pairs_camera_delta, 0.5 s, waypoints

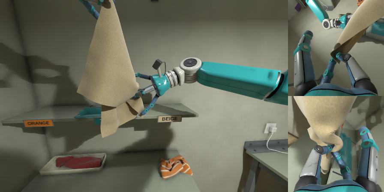R -32 -4 357, -91 40 7, 1 -14 99, 0, tips 0 -16 125, 75 0 122, 0 -8 116, -75 0 122. L -82 -211 210, 66 34 66, -36 93 -12, 0, tips 0 4 125, 75 0 122, 0 -5 127, -75 0 122. Base. Head 0 12. Camera 1327, 0 -98 -21

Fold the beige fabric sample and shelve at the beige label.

R: position x=-49 y=+39 z=-29 rotation rx=-0.2 ry=-4.1 rz=+4.4 thumb thumb_x=+0 thumb_y=+32 thumb_z=-24 index index_x=+0 index_y=+0 index_z=+0 middle middle_x=+0 middle_y=-23 middle_z=-24 ring ring_x=-1 ring_y=+0 ring_z=+0 | L: position x=+0 y=+0 z=+0 thumb thumb_x=+0 thumb_y=-32 thumb_z=-28 index index_x=+1 index_y=+0 index_z=-1 middle middle_x=+0 middle_y=+49 middle_z=-45 ring ring_x=-1 ring_y=+0 ring_z=+0 | base forward=+0 left=+0 turn_left=+0.0 | head pan=+0.0 tilt=+0.1
